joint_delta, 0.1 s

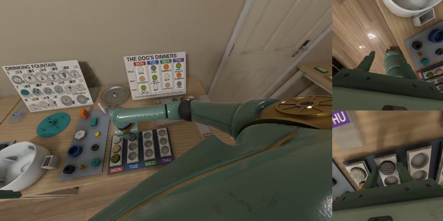R joints 49 9 -74 78 81 -106 120, 414 -15 39, -1 0 -100, -39 -92 0, 53. L joints 103 81 -125 112 -121 79 -147, 349 432 160, 0 0 -100, 40 -91 0, 69. Torso joints 458. Base. Camera 94 -40 637, 50 -32 -80, -54 -84 0

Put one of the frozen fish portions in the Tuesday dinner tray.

R500501500502500500501498
